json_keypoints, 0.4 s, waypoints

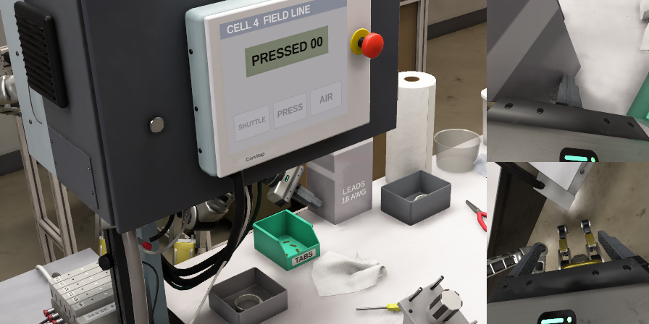R 341 11 216, 0 0 -100, 0 -100 0, 110. L 257 545 47, -7 77 -63, 83 -31 -47, 0. Camera 2001 717 1033, -88 -18 -44, -17 98 -6
{"right": {"points": [341.1, 10.4, 336.4, 341.2, 75.7, 216.5, 341.2, -54.3, 216.3]}, "left": {"points": [265.4, 452.5, 122.7, 265.1, 542.0, 42.1, 248.6, 548.2, 51.6]}}

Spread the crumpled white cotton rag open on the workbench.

{"right": {"points": [341.0, 10.6, 336.5, 341.0, 75.8, 216.6, 341.1, -54.2, 216.4]}, "left": {"points": [231.4, 487.5, 122.5, 230.8, 577.0, 42.0, 213.9, 583.3, 51.7]}}
